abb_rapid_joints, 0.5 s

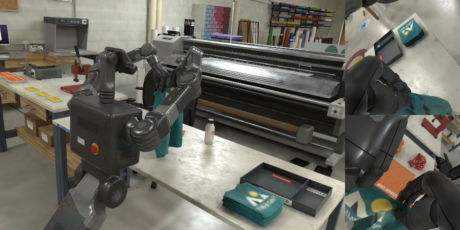R joints 119 -4 -93 32 136 -84 -46, 541 88 396, 0 0 -100, 4 100 0, 5, tips 16 41 124, 22 61 125, 4 61 126, -13 56 122, -28 57 110. L joints 117 39 -78 90 128 -83 -27, 413 89 397, 0 0 -100, -3 100 0, 0, tips 12 -38 125, 20 -51 126, 4 -51 126, -12 -47 122, -27 -49 110. Torso joints 282. Base. Camera -720 -995 778, 72 62 -31, 67 -74 6
T_ROB_R: MoveAbsJ [119.3,-4.0,-93.1,32.1,135.9,-83.9,-45.7], vmax, fine, tool0;
T_ROB_R: g_MoveTo 4.8;
T_ROB_R: Set_thumb [16.2,41.1,123.7];
T_ROB_R: Set_index [21.8,61.0,125.1];
T_ROB_R: Set_middle [4.1,60.8,125.7];
T_ROB_R: Set_ring [-12.8,56.1,121.7];
T_ROB_R: Set_little [-28.0,57.4,109.6];
T_ROB_L: MoveAbsJ [117.1,38.5,-78.2,90.3,128.5,-83.0,-26.6], vmax, fine, tool0;
T_ROB_L: g_MoveTo 0.0;
T_ROB_L: Set_thumb [12.5,-38.2,125.4];
T_ROB_L: Set_index [20.2,-51.1,125.9];
T_ROB_L: Set_middle [4.3,-51.2,126.0];
T_ROB_L: Set_ring [-12.1,-46.8,122.1];
T_ROB_L: Set_little [-27.2,-48.8,109.6];
Set_torso [281.9];
Set_base [0.0,0.0,0.0];

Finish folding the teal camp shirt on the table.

T_ROB_R: MoveAbsJ [116.8,3.0,-90.1,43.2,131.5,-80.9,-42.9], vmax, fine, tool0;
T_ROB_R: g_MoveTo 0.0;
T_ROB_R: Set_thumb [18.9,66.0,111.8];
T_ROB_R: Set_index [20.1,47.6,120.0];
T_ROB_R: Set_middle [4.5,52.0,122.2];
T_ROB_R: Set_ring [-12.7,56.0,121.3];
T_ROB_R: Set_little [-27.9,57.4,109.6];
T_ROB_L: MoveAbsJ [115.5,36.5,-79.1,92.6,126.5,-79.2,-24.5], vmax, fine, tool0;
T_ROB_L: Set_thumb [18.7,-72.1,110.0];
T_ROB_L: Set_index [19.4,-32.4,117.6];
T_ROB_L: Set_middle [4.9,-41.2,121.0];
T_ROB_L: Set_ring [-12.0,-46.5,122.0];
T_ROB_L: Set_little [-27.1,-49.3,109.6];
Set_torso [283.7];
